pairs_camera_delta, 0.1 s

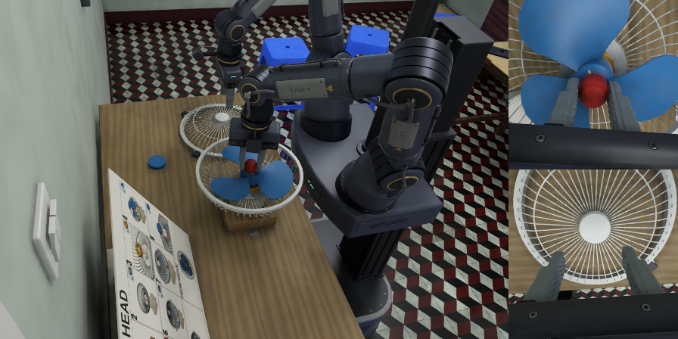R -82 -214 1277, -9 71 69, -27 -69 67, 59. L -8 -11 1027, -9 72 69, 100 9 4, 29. Base. Camera 1678, 9 -71 -70

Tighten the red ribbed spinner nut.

R: position x=+0 y=+0 z=+0 | L: position x=+0 y=+0 z=+0 rotation rx=-0.2 ry=+1.2 rz=+1.1 grip=-4 | base forward=+0 left=+0 turn_left=+0.0
